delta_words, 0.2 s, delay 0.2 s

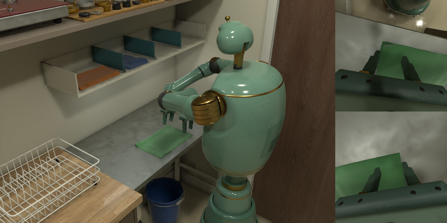R -8 1008 1738, -11 99 3, 63 5 78, 52. L 106 1010 1647, -3 100 -5, -61 -6 -79, 52. Base. Camera 1919, 0 48 88, 100 1 0

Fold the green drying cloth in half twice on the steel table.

R left 1 down 3 away 1 ccw 1 L right 1 down 3 away 3 tipaway 0 B500500500
